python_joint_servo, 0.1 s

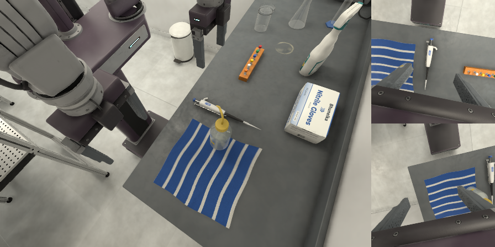R joints 5 17 98 0 65 -5, 417 -216 326, 0 0 -100, 0 100 0, 110. L joints -8 25 96 0 58 3, 447 130 288, 3 -1 -100, 9 100 0, 98. Torso joints 835. Camera 642 -250 661, -32 33 -89, 84 52 -11
right.servo_j([0.081, 0.298, 1.718, -0.001, 1.127, -0.081])
right.gripper.move(0.110)
left.servo_j([-0.147, 0.429, 1.671, 0.002, 1.012, 0.059])
left.gripper.move(0.098)
torso.move(0.835)

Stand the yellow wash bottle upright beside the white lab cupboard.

left.servo_j([-0.217, 0.515, 1.584, 0.017, 0.962, -0.002])
left.gripper.move(0.091)
